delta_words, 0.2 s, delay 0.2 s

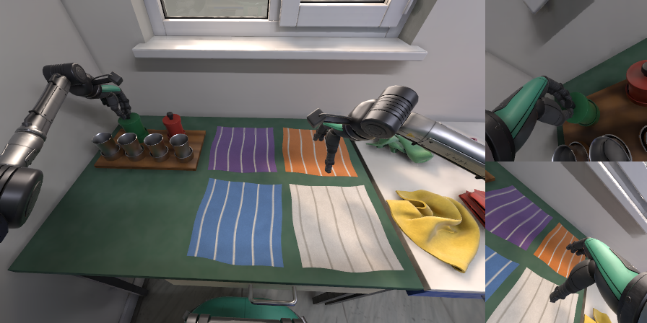R 216 367 357, 0 100 0, 4 0 100, 96, tips 15 -12 123, 21 106 124, 4 106 125, -13 107 122, -28 104 102. L -430 397 581, 1 100 4, 10 4 -99, 10, tips 15 -35 124, 23 -63 125, 6 -56 125, -10 -43 56, -22 -42 51. Base. Camera 1309, 0 75 66, 100 0 0

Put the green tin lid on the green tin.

R right 0 L left 1 near 1 close 1t500501500i500499500m500499500r500500500l500500500 B500500500
